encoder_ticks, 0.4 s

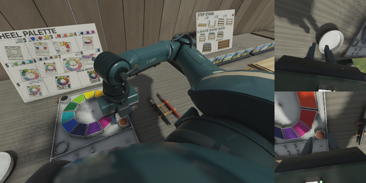R joints 87 43 -79 140 -85 97 108, 275 -129 57, 0 0 -100, -19 -98 0, 47. L joints 111 74 -109 107 -68 85 15, 396 320 67, -8 -28 -96, -27 -92 29, 30. Torso joints 281. Base. Head -39 46. Camera 92 -51 390, 54 -44 -72, -63 -78 0
3035,2538,1144,3636,1078,3154,3272,47,3307,2890,810,3268,1275,3013,2222,30,281,0,0,2048,1604,2569

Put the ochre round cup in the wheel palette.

3035,2538,1143,3636,1078,3154,3272,47,3307,2893,810,3269,1274,3015,2221,30,281,0,0,2048,1606,2568
